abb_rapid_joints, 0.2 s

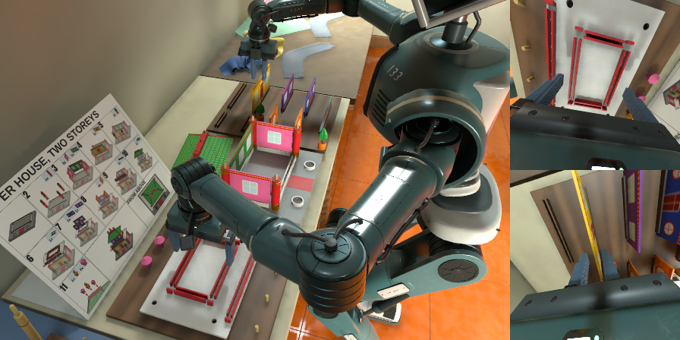R joints 95 53 -98 84 -87 86 -59, 519 -327 114, 0 0 -100, -100 0 0, 24. L joints 85 71 -93 104 -93 83 -58, 430 371 72, 0 0 -100, 100 -1 0, 110. Torso joints 302. Base. Camera 170 835 749, 23 -72 -65, -95 -30 0
T_ROB_R: MoveAbsJ [94.7,53.0,-97.9,84.4,-86.9,86.2,-58.6], vmax, fine, tool0;
T_ROB_R: g_MoveTo 24.5;
T_ROB_L: MoveAbsJ [85.4,71.2,-92.9,103.9,-93.2,83.2,-57.6], vmax, fine, tool0;
T_ROB_L: g_MoveTo 109.5;
Set_torso [301.8];
Set_base [0.0,0.0,0.0];

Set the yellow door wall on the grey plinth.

T_ROB_R: MoveAbsJ [92.7,53.5,-98.4,84.4,-87.9,84.0,-59.0], vmax, fine, tool0;
T_ROB_R: g_MoveTo 18.8;
